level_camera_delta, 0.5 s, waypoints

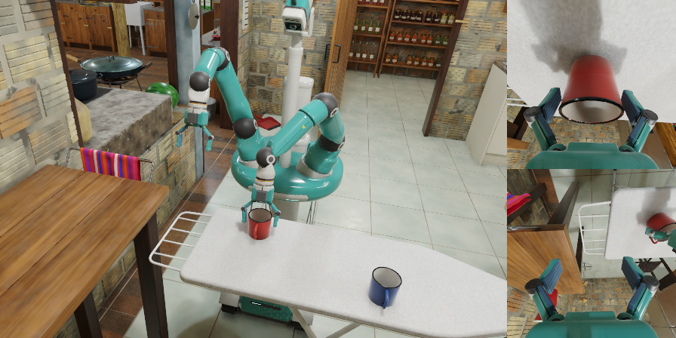R -183 607 1185, -8 94 -33, 97 0 -24, 96. L 58 811 1036, -6 94 -34, 99 0 -16, 96. Camera 1737, 2 50 87, 100 -5 0

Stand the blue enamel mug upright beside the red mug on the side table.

L524418515499500500500
